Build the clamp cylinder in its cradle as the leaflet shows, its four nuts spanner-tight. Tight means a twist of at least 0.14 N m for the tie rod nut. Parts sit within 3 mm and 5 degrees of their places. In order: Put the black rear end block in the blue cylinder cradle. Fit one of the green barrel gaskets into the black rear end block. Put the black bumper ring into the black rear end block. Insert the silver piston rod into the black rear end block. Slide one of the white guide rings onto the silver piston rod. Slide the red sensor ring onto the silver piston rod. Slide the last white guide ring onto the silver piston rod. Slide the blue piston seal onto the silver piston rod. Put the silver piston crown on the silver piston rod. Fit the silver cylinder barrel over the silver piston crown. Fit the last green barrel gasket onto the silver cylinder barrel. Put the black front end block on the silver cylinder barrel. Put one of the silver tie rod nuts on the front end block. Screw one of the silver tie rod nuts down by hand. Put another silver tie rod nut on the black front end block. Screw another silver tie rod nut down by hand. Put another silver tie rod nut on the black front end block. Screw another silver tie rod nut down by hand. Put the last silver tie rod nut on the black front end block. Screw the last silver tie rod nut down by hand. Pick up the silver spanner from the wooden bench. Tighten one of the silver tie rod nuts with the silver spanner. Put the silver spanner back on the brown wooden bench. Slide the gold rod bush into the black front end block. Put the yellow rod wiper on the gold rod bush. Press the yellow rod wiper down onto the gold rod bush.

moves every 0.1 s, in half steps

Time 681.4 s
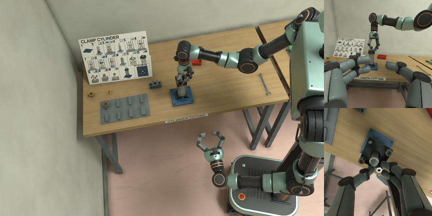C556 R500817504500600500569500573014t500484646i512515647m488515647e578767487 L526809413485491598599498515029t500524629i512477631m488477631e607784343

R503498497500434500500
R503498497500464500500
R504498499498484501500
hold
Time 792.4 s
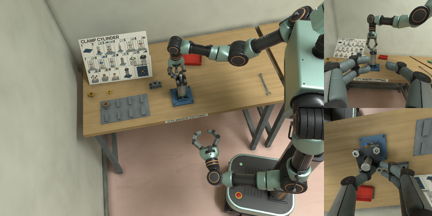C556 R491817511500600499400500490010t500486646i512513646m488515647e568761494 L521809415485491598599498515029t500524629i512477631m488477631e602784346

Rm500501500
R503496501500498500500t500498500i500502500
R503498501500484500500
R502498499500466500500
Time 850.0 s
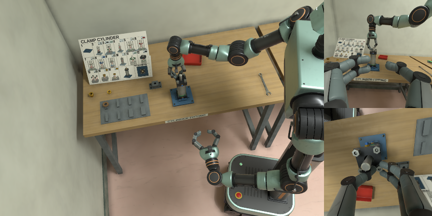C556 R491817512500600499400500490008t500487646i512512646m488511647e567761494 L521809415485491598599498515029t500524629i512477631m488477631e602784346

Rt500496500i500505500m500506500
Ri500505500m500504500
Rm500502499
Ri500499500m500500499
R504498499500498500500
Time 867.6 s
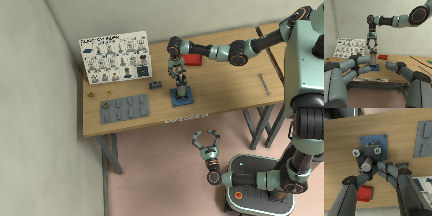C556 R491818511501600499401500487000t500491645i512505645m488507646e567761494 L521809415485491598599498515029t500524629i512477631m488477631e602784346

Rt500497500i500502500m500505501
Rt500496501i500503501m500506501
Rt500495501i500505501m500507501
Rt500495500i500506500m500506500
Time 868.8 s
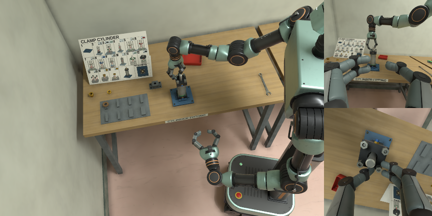C556 R491818512501600499419500441014t500484645i512515646m488515646e567760494 L521809415485491598599498515029t500524629i512477631m488477631e602784346

R501496502500400500500
R503498501500420500500
R502498499500448500500
R502500499500476500500
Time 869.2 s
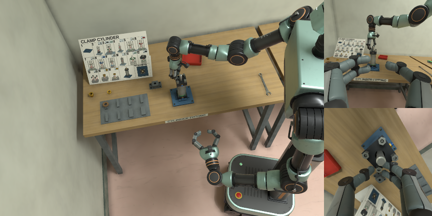C556 R491818513501600500457500410014t500484645i512515646m488515646e567760494 L521809415485491598599498515029t500524629i512477631m488477631e602784346

R502498499
hold
Rt500503500i500496500m500496500
Rt500504500i500495500
Rt500504500m500496500
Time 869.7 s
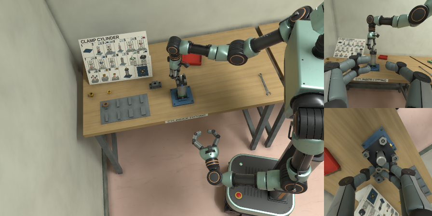C556 R491818513501600500458500409010t500486645i512512647m488513646e567760494 L521809415485491598599498515029t500524629i512477631m488477631e602784346

Rt500504500i500495500m500495500
Rt500502500i500495500
Rt500499500i500495500m500495500
Ri500500499m500495500
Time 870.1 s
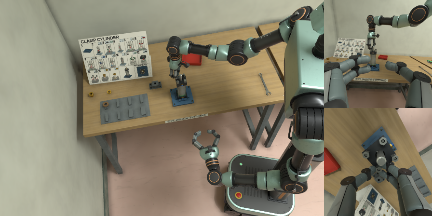C556 R491818513501600500458500409005t500487646i512508647m488509647e567760494 L521809415485491598599498515029t500524629i512477631m488477631e602784346

R504498499500514500500t500502499i500498499m500499499
R504498501500534500500t500507497i500496498m500498498
R504498501501564502500t500508497i500495498m500497498
R506498498501590502500m500496498
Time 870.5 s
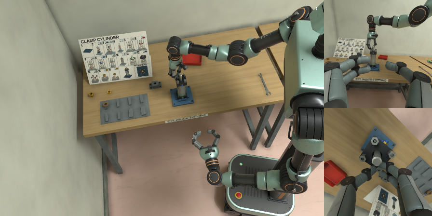C556 R491818513501600500430500428003t500488645i512507646m488509647e567760494 L521809415485491598599498515029t500524629i512477631m488477631e602784346

R506498498500602500500t500506498i500496499m500495498
R503498497500600500500i500497499
R501498497500578500500i500499500m500491497
R502498499500554500500t500504498m500493497
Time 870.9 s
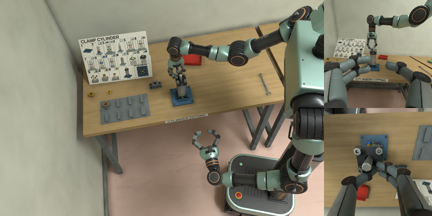C556 R491818511501600500401500483000t500491644i512504645m488507646e567761493 L521809415485491598599498515029t500524629i512477631m488477631e602784346

R503498501498526501500t500499500i500502500m500501500
R502498499500508500500t500497500i500503500m500505501
Rt500496501i500505501m500506502
Rt500495501i500506501m500507501
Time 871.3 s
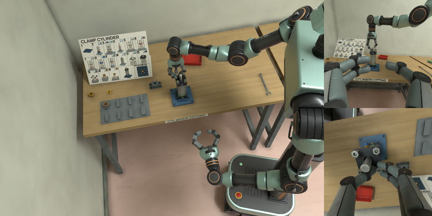C556 R490818511501600499400501490005t500487645i512507646m488512647e567760493 L521809415485491598599498515029t500524629i512477631m488477631e602784346

hold
Rt500498500i500506500
Rt500499500
Ri500504500
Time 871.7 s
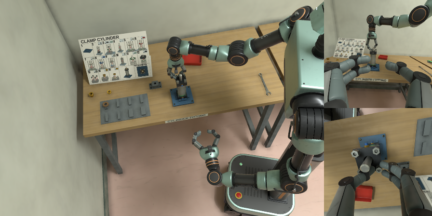C556 R490818511501600499400501490013t500485645i512513646m488516647e567760493 L521809415485491598599498515029t500524629i512477631m488477631e602784346

Ri500503501
Rm500499500
hold
Rt500499500
R504496501
R504488501
R504480501
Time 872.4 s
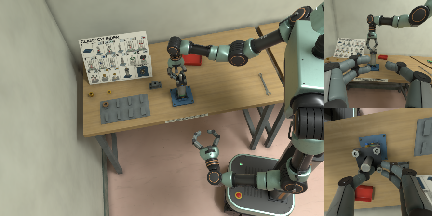C556 R491817511501600499400501490014t500484645i512515647m488515647e567761494 L521809415485491598599498515029t500524629i512477631m488477631e602784346

R501472508
R498468520
R496474537
R503486552
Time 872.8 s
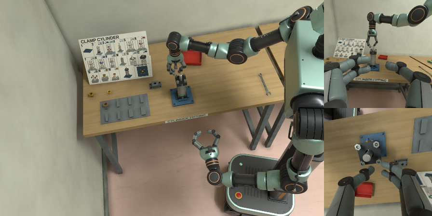C556 R490812515501600500400501490014t500484645i512515647m488515647e566759496 L521809415485491598599498515029t500524629i512477631m488477631e602784346

R526496550
R552504541
R567510534
R570512531
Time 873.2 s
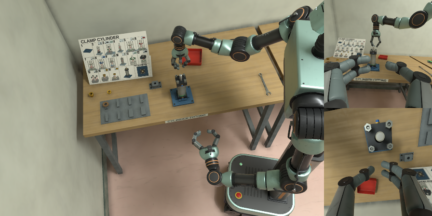C556 R497812524501600499400500490014t500484645i512515647m488515647e574764502 L521809416485491598599498515029t500524629i512477631m488477631e602784346

R569512529
R569512527
R569514522
R569518516
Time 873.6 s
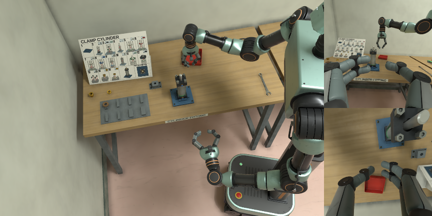C556 R513816530500600500400500490014t500484645i512515647m488515647e587771508 L521809415485491598599498515029t500524629i512477631m488477631e602784346

R570520512
R571522509
R570520505498498501500
R572522500
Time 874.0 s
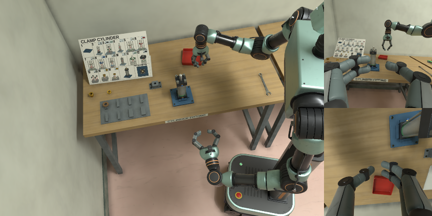C556 R527820532500600499401500490014t500484645i512515647m488515647e603775513 L521809415485491598599498515029t500524629i512477631m488477631e602784346

R572526494500498500500
R571528492
R572526494500498500500
R572526494
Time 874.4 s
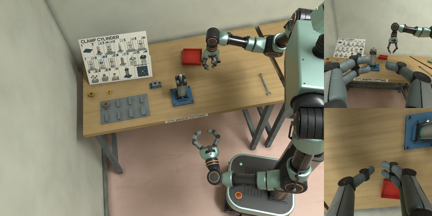C556 R542826531500600499401500488014t500484645i512515647m488515647e619776516 L521809416485491598599498515029t500524629i512477631m488477631e602784346

R571526492
R569524491498498501500
R569526493
R568526493500498500500
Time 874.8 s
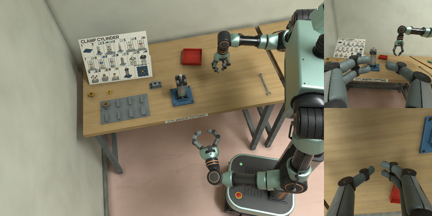C556 R557832530500600499401499487014t500484645i512515647m488515647e635773520 L521809416485491598599498515029t500524629i512477631m488477631e602784346

R567528491
R571530490500498500500
R571528490
R571526490
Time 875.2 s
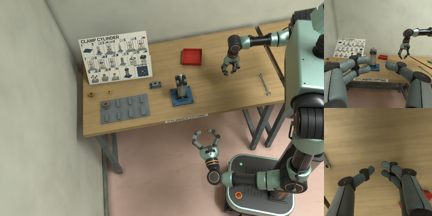C556 R571838528500600499401500486014t500484645i512515647m488515647e649767523 L521809416485491598599498515029t500524629i512477631m488477631e602784346

R569524491500498500500
R571524490
R570524488
R569524486
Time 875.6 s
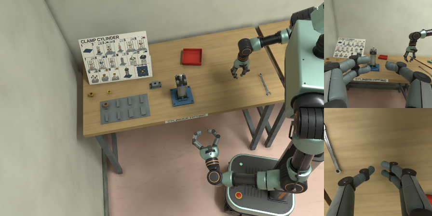C556 R585844526500600499401500485014t500484645i512515647m488515647e660759526 L521809416485491598599498515029t500524629i512477631m488477631e602784346

R569522484
R569520480498498501500
R569516480
R570512482
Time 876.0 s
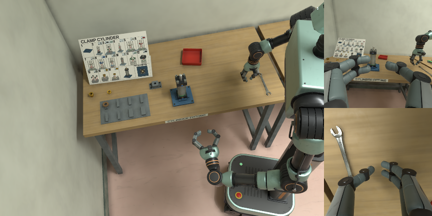C556 R600848522500600499401499484014t500484645i512515647m488515647e668751526 L521809416485491598599498515029t500524629i512477631m488477631e602784346

R569512480
R567512481
R566510481
R562508483
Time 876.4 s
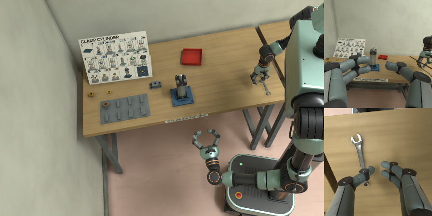C556 R614851518500600498401499484014t500484645i512515647m488515647e675744526 L521809416485491598599498515029t500524629i512477631m488477631e602784346

R552506484
R543506485
R532504489
R523502494
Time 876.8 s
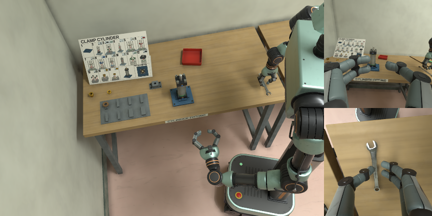C556 R623852515499600498401499484014t500484645i512515647m488515647e680740524 L521809416485491598599498515029t500524629i512477631m488477631e602784346

R511500496
R504500499
hold
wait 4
R499500498
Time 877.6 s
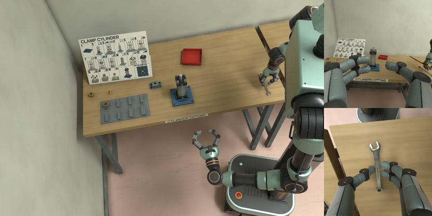C556 R625853515500600498401499484014t500484645i512515647m488515647e680739524 L521809416485491598599498515029t500524629i512477631m488477631e602784346

hold
hold
hold
R499498498t500497502i500503501m500503501
Rt500483505i500517504m500517504
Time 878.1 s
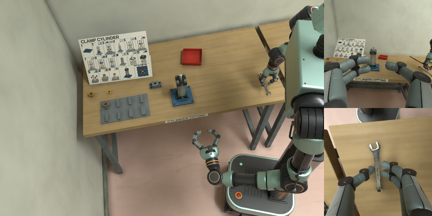C556 R624853515500600498401499484017t500482646i512516647m488516648e680740524 L521809416485491598599498515029t500524629i512477631m488477631e602784346

Rt500463505i500538504m500537504
Rt500453501i500549500m500547500
Rt500458496i500541497m500545496
Rt500475495i500527495
